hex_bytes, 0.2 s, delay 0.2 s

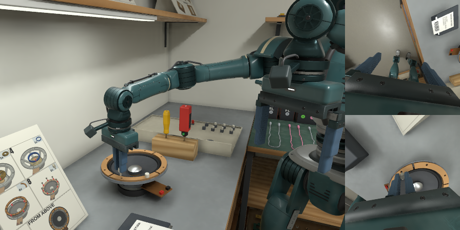R -147 389 711, -2 100 3, -76 -4 65, 13. L 201 188 413, 0 100 0, -55 0 83, 110. Base. Camera 524, 1 30 95, 100 -2 0

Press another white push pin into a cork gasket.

8007F9817800800800FFF800800800800800800000800800800
